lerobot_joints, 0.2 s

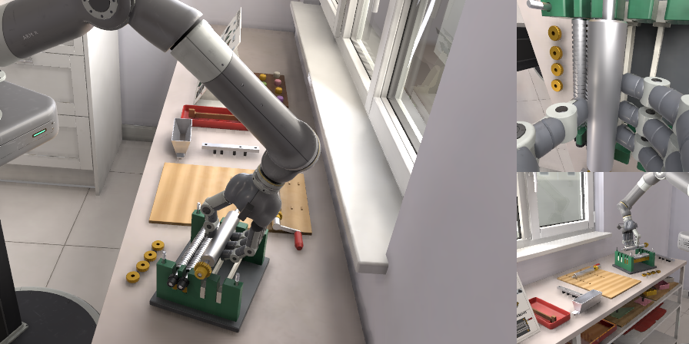R joints -15 54 1 75 -25 90 -22, 588 154 149, -42 -7 -90, 89 15 -43, 26, tips 0 -25 175, 30 24 178, 0 24 178, -30 24 178. Torso joints 781. Base. Camera 961 -597 858, -32 78 -54, 89 44 10
{"j1.pos": -14.5, "j2.pos": 54.5, "j3.pos": 0.8, "j4.pos": 75.0, "j5.pos": -24.6, "j6.pos": 90.0, "j7.pos": -21.6, "grip.pos": 17, "thumb_x.pos": 0.0, "thumb_y.pos": -25.2, "thumb_z.pos": 175.5, "index_x.pos": 30.3, "index_y.pos": 23.7, "index_z.pos": 178.1, "middle_x.pos": 0.0, "middle_y.pos": 23.7, "middle_z.pos": 178.3, "ring_x.pos": -30.3, "ring_y.pos": 23.8, "ring_z.pos": 178.0, "t1.pos": 780.6, "forward.pos": 0.0, "left.pos": 0.0, "turn_left.pos": 0.0}

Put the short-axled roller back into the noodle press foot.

{"j1.pos": -14.5, "j2.pos": 54.9, "j3.pos": 0.8, "j4.pos": 75.1, "j5.pos": -24.3, "j6.pos": 89.2, "j7.pos": -21.2, "grip.pos": 7, "thumb_x.pos": 0.0, "thumb_y.pos": -5.6, "thumb_z.pos": 168.3, "index_x.pos": 30.3, "index_y.pos": 12.2, "index_z.pos": 174.9, "middle_x.pos": 0.0, "middle_y.pos": 12.2, "middle_z.pos": 174.8, "ring_x.pos": -30.3, "ring_y.pos": 13.1, "ring_z.pos": 174.8, "t1.pos": 780.8, "forward.pos": 0.0, "left.pos": 0.0, "turn_left.pos": 0.0}
